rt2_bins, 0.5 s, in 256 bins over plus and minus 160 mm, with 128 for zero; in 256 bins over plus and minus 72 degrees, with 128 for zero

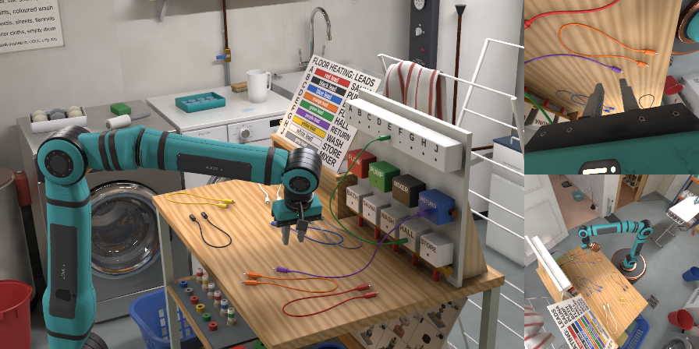R 544 -327 130, 12 35 -93, -96 29 -1, 29. Camera -379 -1627 932, 50 78 -37, 83 -56 -4

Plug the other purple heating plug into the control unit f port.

0 131 161 93 121 130 184 189
